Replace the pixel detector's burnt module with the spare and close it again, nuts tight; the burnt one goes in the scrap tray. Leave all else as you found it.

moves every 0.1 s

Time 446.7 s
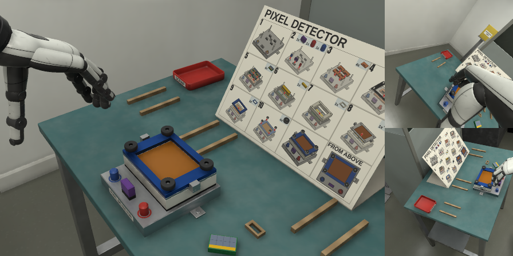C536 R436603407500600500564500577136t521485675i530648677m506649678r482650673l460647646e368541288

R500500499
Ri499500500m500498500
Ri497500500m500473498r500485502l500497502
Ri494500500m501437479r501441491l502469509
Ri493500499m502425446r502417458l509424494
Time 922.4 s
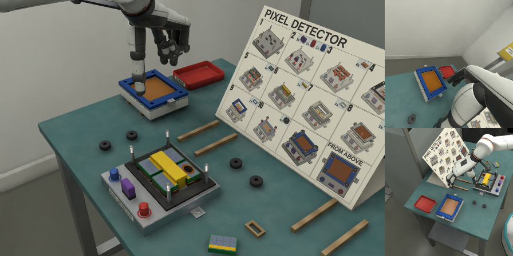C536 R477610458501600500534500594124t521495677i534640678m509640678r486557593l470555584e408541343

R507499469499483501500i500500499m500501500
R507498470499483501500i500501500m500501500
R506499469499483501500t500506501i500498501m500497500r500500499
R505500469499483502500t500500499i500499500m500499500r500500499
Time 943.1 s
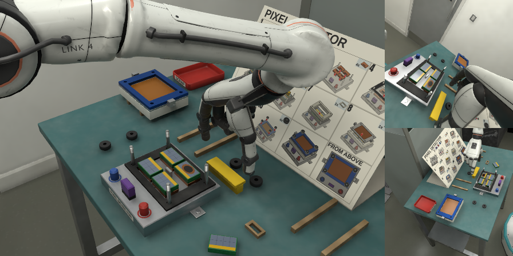C536 R515628412501600500441501580077t521499677i522634678m509562605r486557594l470556585e446542351

R499480499e500480500
R499486499e501481500
hold
hold
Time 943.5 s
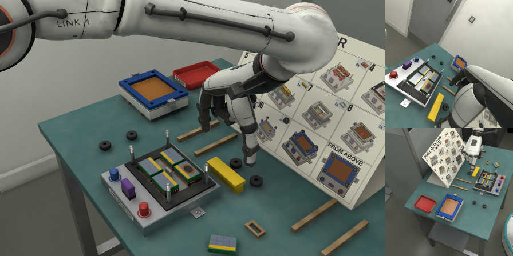C536 R515624412500600500441501580077t521499677i522634678m509562605r486557594l470556585e446535351

hold
hold
hold
R499498499500508500500t500502500i500498500
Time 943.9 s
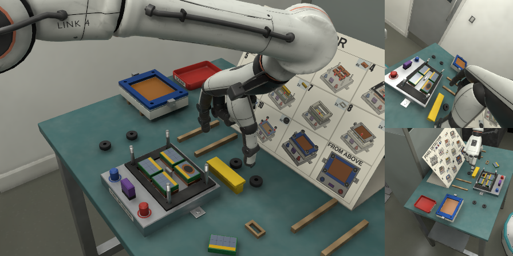C536 R515624412500600500442501581077t521499677i522633678m509562605r486557594l470556585e446535351

R498498499500516500500t500504501i500495501m500500499r500500499l501500499
R497497499500519500500t500501500i500498500m499500500r500501500l501500500
R497498499501519499500t500503500i500496500m500500501
R497497499501519499500t500501499m500500501r500500501
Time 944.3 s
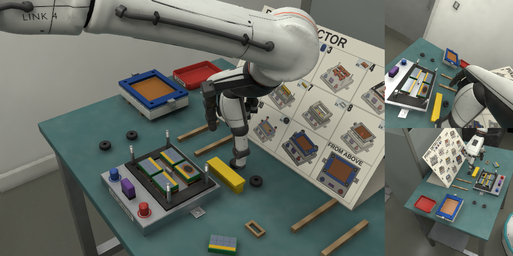C536 R514623412500600499467501594071t522503677i522628678m509562606r486557594l470556585e440531347

R497497499501519499500t500502500i500496500
R497497498500518499500t500503500i500497500
R497497498500519499500t500504500i500496500
R496496499501519499500i500497500
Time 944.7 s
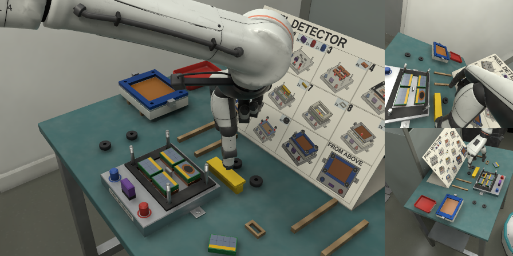C536 R514623412500600499492501600066t522506677i522625678m509562606r486557594l470556585e431526344

R496496499501518499500t500504500i500496500
R497496499500518499500t500504500i500497500
R497497499500519500500t500504500i500496500
R497497499500518499500t500504500i500497500
